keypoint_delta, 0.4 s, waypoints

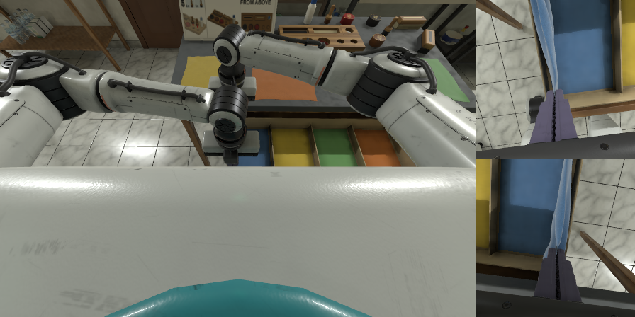R -15 474 366, 0 100 0, -100 0 1, 2. L -17 473 187, 0 100 0, 100 0 -1, 2. Base. Head 0 66. Camera 1262, 0 91 41, 100 0 0

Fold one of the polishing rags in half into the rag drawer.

R509516500493500500502500499 L508517499494500500503500500 B500500500
